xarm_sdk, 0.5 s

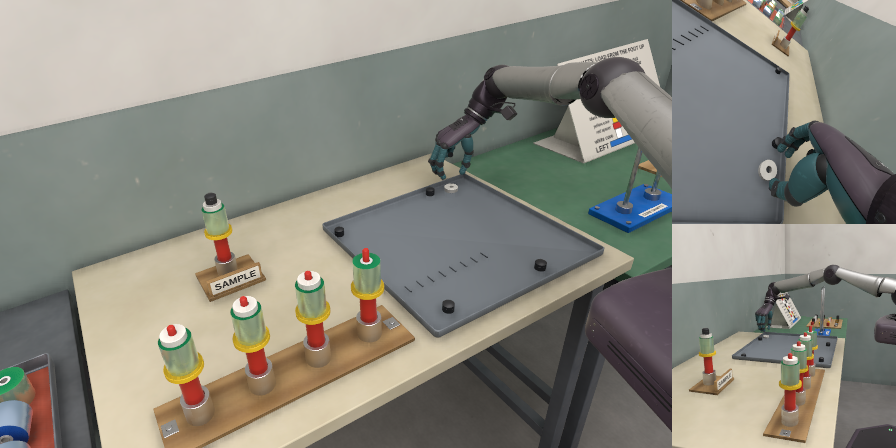R 729 114 57, 0 0 -100, 0 100 0, 39, tips 15 20 124, 24 74 125, 7 74 125, -10 40 66, -21 39 59. Base. Camera -308 597 628, 83 -14 -53, -21 -97 -7
arm.set_servo_cartesian([728.9, 113.8, 56.9, 179.8, 0.0, 180.0])
arm.set_gripper_position(346)
arm.move_thumb(14.8, 20.1, 124.3)
arm.move_index(23.8, 74.3, 125.4)
arm.move_middle(6.6, 74.0, 125.3)
arm.move_ring(-9.8, 40.2, 65.8)
arm.move_little(-21.2, 38.8, 59.2)
base.move(0.0, 0.0, 0.0)

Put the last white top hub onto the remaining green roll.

arm.set_servo_cartesian([728.1, 114.8, 25.6, 179.8, 0.0, 180.0])
arm.set_gripper_position(345)
arm.move_thumb(14.7, 20.3, 124.3)
arm.move_index(23.8, 74.1, 125.4)
arm.move_middle(6.7, 73.9, 125.3)
arm.move_ring(-9.9, 40.4, 65.9)
arm.move_little(-21.0, 38.8, 59.2)
